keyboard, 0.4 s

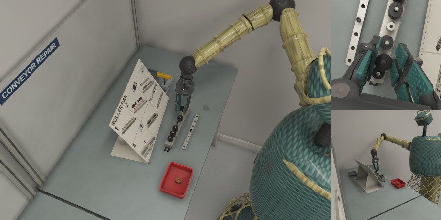R 57 1168 946, -12 94 -32, -93 1 38, 27. Base. Camera 2128, -2 78 62, 100 2 0

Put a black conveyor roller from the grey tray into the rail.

> a1 f7 s2 x27
